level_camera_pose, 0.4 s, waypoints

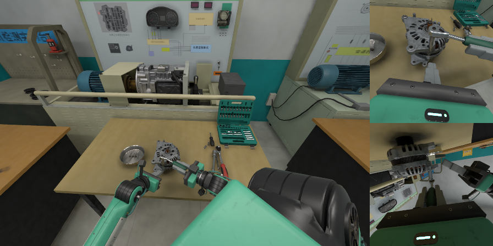R -39 584 415, -84 7 53, -53 0 -85, 21. L -131 637 406, 35 57 74, 90 0 -43, 0. Camera 735, 0 61 79, 100 0 0
R490646354416507553447500415021 L467659351535557574590500457000

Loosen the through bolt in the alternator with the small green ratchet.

R492646357410506543457500410000 L467659352
